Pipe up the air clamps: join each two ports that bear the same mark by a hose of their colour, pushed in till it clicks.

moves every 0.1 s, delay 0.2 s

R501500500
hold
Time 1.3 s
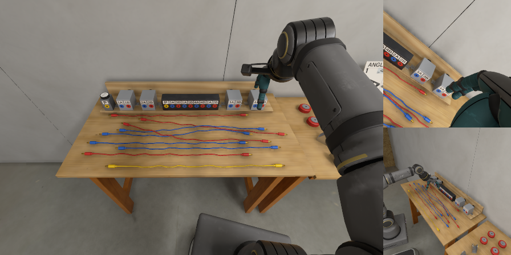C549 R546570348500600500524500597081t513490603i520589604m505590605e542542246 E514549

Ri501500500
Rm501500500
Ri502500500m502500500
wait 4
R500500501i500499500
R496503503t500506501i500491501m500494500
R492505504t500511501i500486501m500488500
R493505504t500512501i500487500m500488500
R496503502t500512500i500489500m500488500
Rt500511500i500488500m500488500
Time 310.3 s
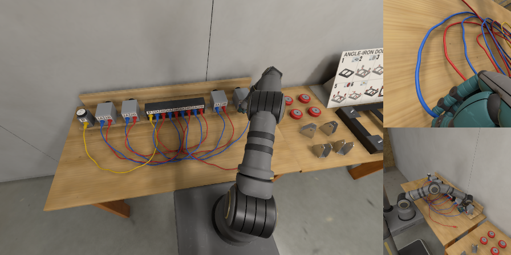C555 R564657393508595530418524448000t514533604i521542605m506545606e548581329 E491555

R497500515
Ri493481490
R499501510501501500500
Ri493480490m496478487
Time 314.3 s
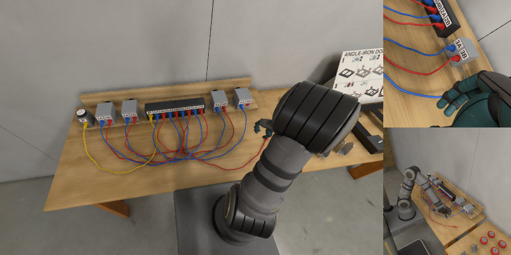C555 R572646350508599508446498584023t513522604i520557606m505557605e542544291 E491555

hold
hold
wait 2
B500496500
B499484500
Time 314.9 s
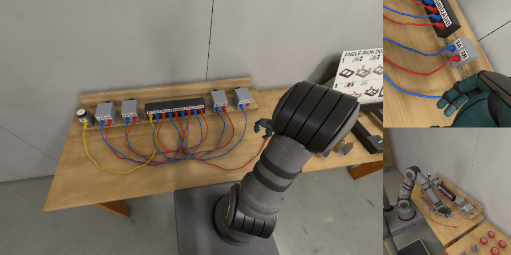C555 R572646350508599508446498584023t513522604i520557606m505557605e542544291 E491555

B499470500
B499464500
B499470500
hold
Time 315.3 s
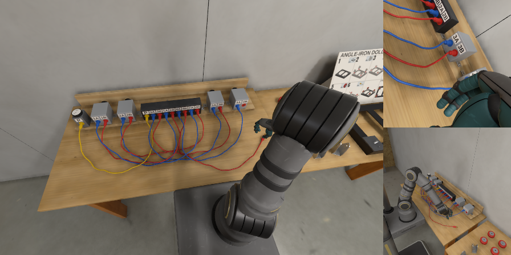C555 R572646350508599508446497584023t513522604i520557606m505557605e542544292 E491555

hold
hold
hold
hold
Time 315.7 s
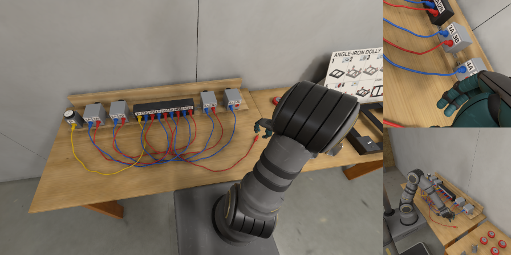C555 R572646350508599508446498584023t513522604i520557606m505557605e542544292 E491555

hold
hold
R503509506500492500500
R507519511500484500500
R511529517500477500500
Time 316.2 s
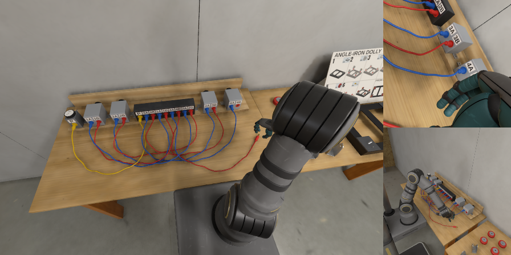C555 R572646350508599508446498584023t513522604i520557606m505557605e542545292 E491555

R512532518500475500500
R511530517500477500500
R509526514501481500500
R506517510501488500500
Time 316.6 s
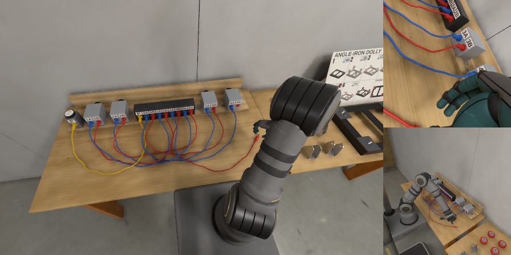C555 R575655355506599510426498567023t513522604i520557606m505557605e549555308 E491555

hold
hold
R499500500
hold
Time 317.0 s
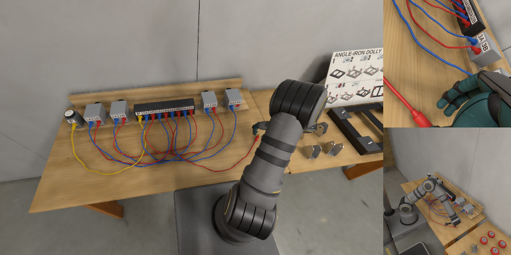C555 R577661358504599511417497556023t513522604i520557606m505557605e552559312 E491555

R499501500
R499504499
R498508498500501500500
R498514497
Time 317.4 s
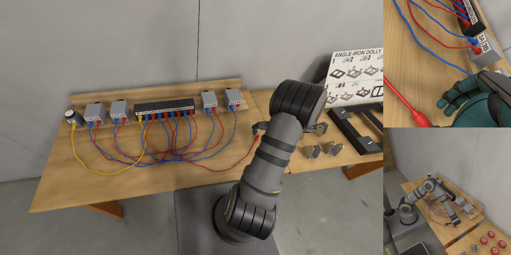C555 R577661358504599511417497556023t513522604i520557606m505557605e552560312 E491555

R498517498
R500517499
R500513500
R500508500
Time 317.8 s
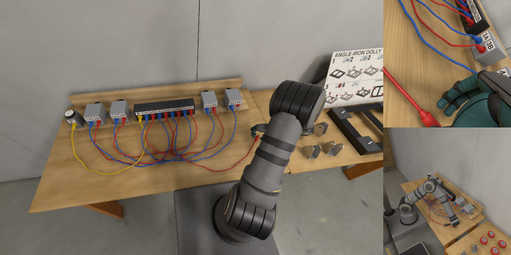C555 R576666358504599511417497556023t513522604i520557606m505557605e553562314 E491555

hold
hold
R500501500t500502500i500496499m500498500
Rt500504500i500494500m500495500
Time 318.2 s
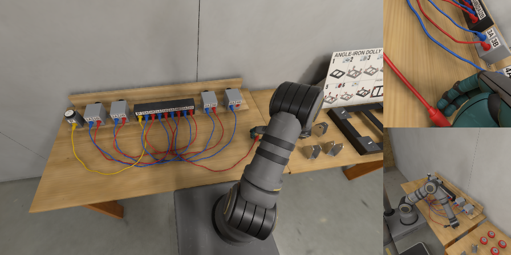C555 R576668358504599511418497556022t512522604i520557606m505557605e554563315 E491555

hold
Rt500505500i500495500m500495500
R500501501499499500500t500504500i500494500m500495500
R500499500499498500500t500504500i500494499m500495500
R500488501499495499500t500499500i500493499m500500499
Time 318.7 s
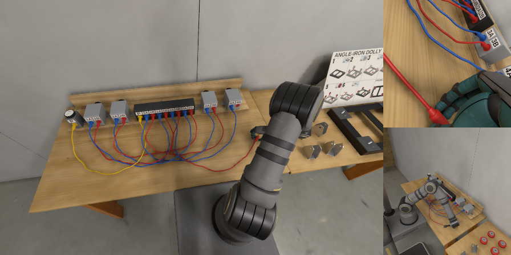C555 R576668358504599511417497556013t512526604i520551606m505551605e554563315 E491555

R498474505499491499500t501504499i500497499m500498499
R492459517499482498500t502512496i499496498m500496498
R484454530499474497500t502518494i498494497m500493497
R476463545499468496500t502518494i498492497
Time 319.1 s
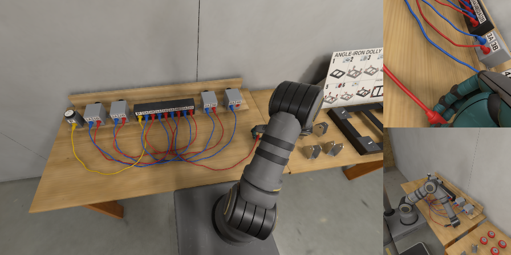C555 R576663358504599511414498550011t512525605i521548606m505549605e551560313 E491555

R471477556499466496500m499493497
R469493562499465496500t502516495
R470504561500467496500
R476515550500474496500
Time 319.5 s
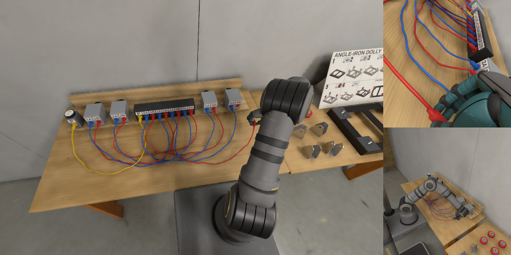C555 R568651374505599511401503515009t513528604i520549606m505549605e547566320 E491555

R484520536501483497500
R492516520501492499500
R497508509
hold
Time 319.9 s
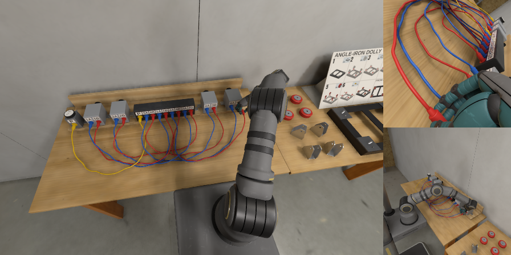C555 R561655389505599511401507487009t513528604i520549606m505549605e547578327 E491555

hold
hold
hold
hold
R501499499
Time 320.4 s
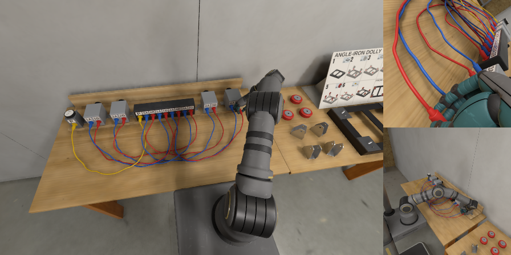C555 R560657391505599512401507485009t513528604i520549606m505549605e547581329 E491555

hold
hold
hold
R499500502500501500500t502518493i498490496m500491496
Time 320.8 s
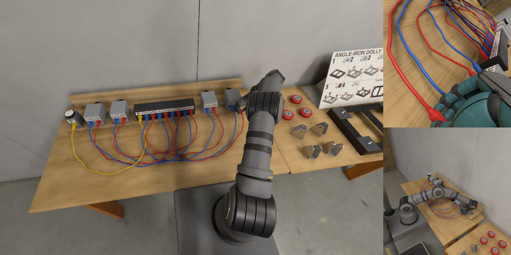C555 R560657391505599512401507485009t513528604i520549606m505549605e547581329 E491555

R498500504500502500500t502520492i498489496m500490495
R498500507
R498500509
R498500509t502520492m498490495
R498500509
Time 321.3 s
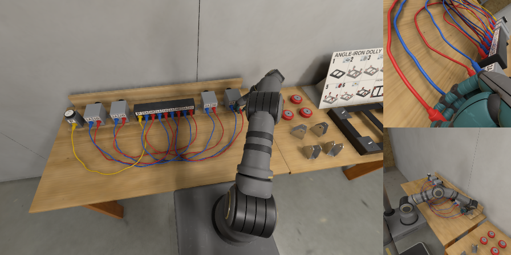C555 R559657392505599512401507486008t513528604i521548606m506549605e547582329 E491555

R498499510
R499499511
R499499510
hold
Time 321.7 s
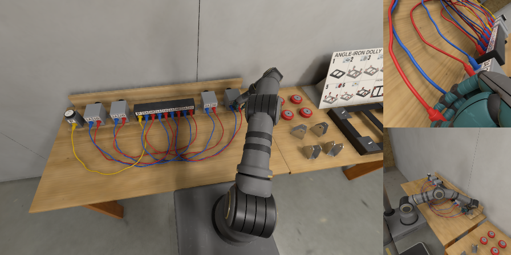C555 R559657396505599512401507486008t513528604i521549606m505549605e548587331 E491555

hold
hold
hold
R500500501t499510497i498494498m500495498
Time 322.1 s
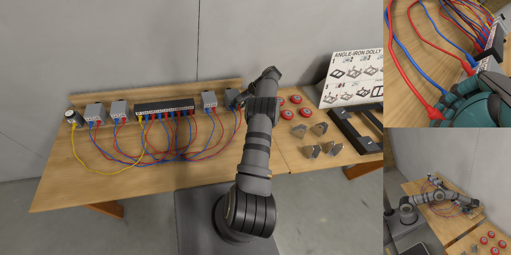C555 R558657397505599512401507486008t514528604i521549606m505549605e549588331 E491555

R501500498500499500500t501500500i500499500m500499500
R504501489502494499500t500499500i500501500m500501500
R506502480504489498500t500499500i500502500m500502500
R506502480506484498500t500499500i500502500m500502500
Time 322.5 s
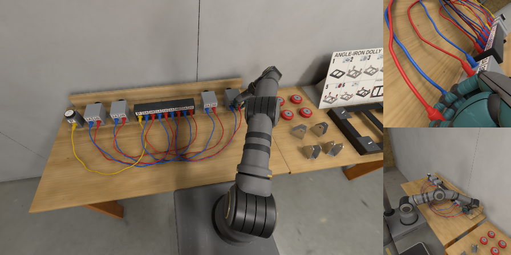C555 R559657396505599512401507485011t514526605i521550606m505550605e548587330 E491555

R503501487507484498500t500498500i500503500m500502500
R501500496505488498500m500502500
Ri500504500
Rt499499500i499502500
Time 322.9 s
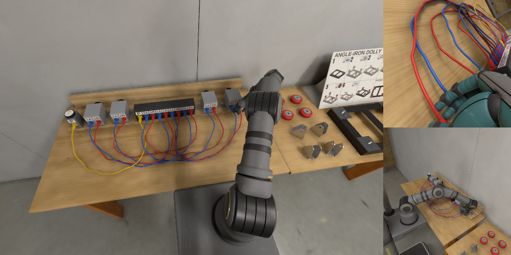C555 R560658392505598521406511468015t514525604i521553606m505553605e547581329 E491555

Ri499501499m500501500
hold
R500500500500499500500t499503500i500495500m500497500
R500499500502494500500t499505500i500495500m500495500
R501499499504488499500i500494500m500495500
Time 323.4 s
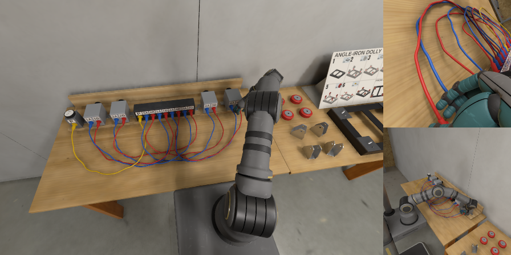C555 R560658392505598521407512467016t513525604i520554606m505554605e546581329 E491555

R501499498506484498500t500505500i500494500m500495500
R501499498507484497500t500504500i500494500m500495500
R501499499505488498500t500504500i500492499m500494500
Rt500499500i499492499m500494500
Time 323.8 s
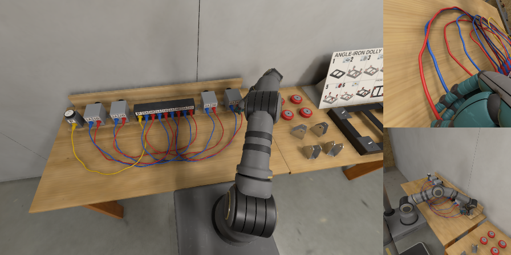C555 R560657391503596528413516453005t513530605i521548606m505547606e546580329 E491555

Ri499491498m500494500
Rt500510497i498493497m500496497
R500500502i498494498
hold
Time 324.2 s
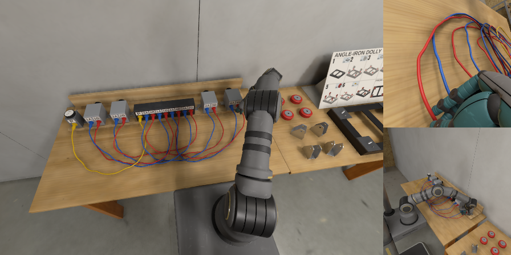C555 R560657391502595530416518449002t513528605i522544606m505542606e546580329 E491555

R500500503
R499500504
R499500507
R498500509
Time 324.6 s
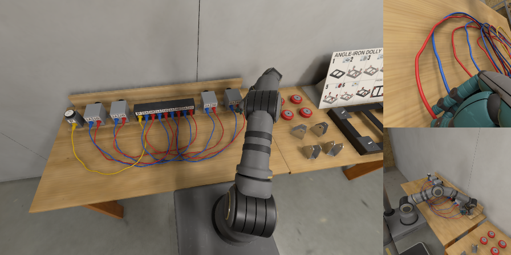C555 R560657392502595530416518449001t513531605i522546607m506544605e546581329 E491555

R498500512
R497500514t500509497i496491497m499494498
R497500515t499507498i496491497m499494498
R497501515
